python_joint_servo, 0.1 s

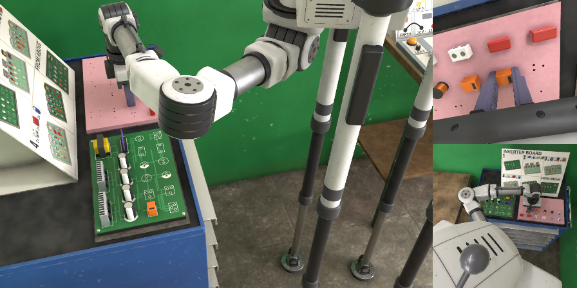R joints -64 99 87 126 -99 -88 -81, 628 2 987, 0 0 -100, -32 95 0, 21. Torso joints 683. Base. Camera 308 914 1732, 8 -71 -70, -100 -10 -2
arm.servo_j([-1.115, 1.721, 1.510, 2.196, -1.725, -1.531, -1.410])
arm.gripper.move(0.021)
torso.move(0.683)
base.move(0.000, 0.000, 0.000)

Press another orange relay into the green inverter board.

arm.servo_j([-1.120, 1.744, 1.487, 2.194, -1.756, -1.537, -1.405])
arm.gripper.move(0.000)
